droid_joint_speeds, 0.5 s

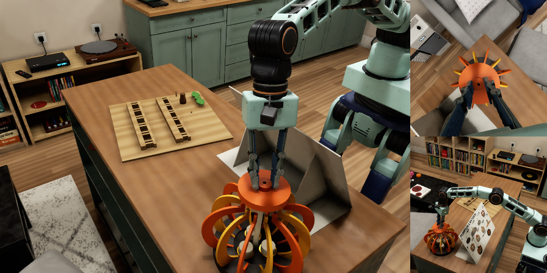R joints -5 60 15 43 -3 71 -49, 722 170 256, 9 19 -98, 88 -47 -1, 29. Torso joints 458. Base. Camera 1099 521 716, -44 -68 -58, -84 54 0

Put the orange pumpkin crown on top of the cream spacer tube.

[0.00, 0.02, 0.00, 0.00, 0.00, -0.02, 0.00, 1.00, 0.000, 0.000, 0.000, 0.000]
